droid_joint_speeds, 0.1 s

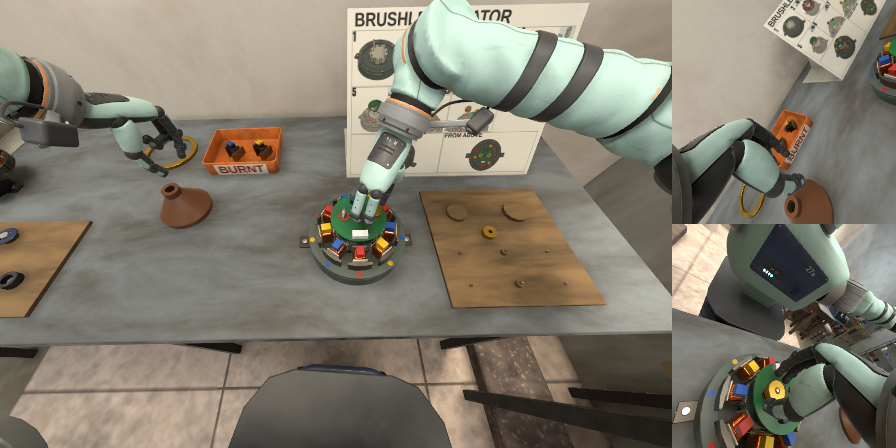R joints 103 50 -67 99 163 -101 -40, 427 -37 949, 0 0 -100, -81 59 0, 30, tips 13 18 104, 20 60 105, 5 61 105. L joints 120 106 -85 132 112 -74 61, 465 274 1002, 0 0 -100, -97 26 0, 16, tips 13 -19 104, 13 -59 105, 6 -36 62. Torso joints 138. Base. Head 3 41. Camera 214 7 1231, 54 4 -84, 6 -100 -1

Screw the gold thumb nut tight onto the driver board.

[-0.15, -0.12, 0.25, -0.03, -0.01, -0.27, 0.25, 0.63, 0.000, 0.000, 0.000, 0.000, 0.000, 0.000, 0.000, 0.000, 0.000, 0.01, 0.02, 0.01, 0.02, 0.02, -0.01, 0.00, 0.80, 0.000, 0.000, 0.000, 0.000, 0.000, 0.000, 0.000, 0.000, 0.000, -0.002, 0.000, 0.000, 0.00, 0.00, 0.00]
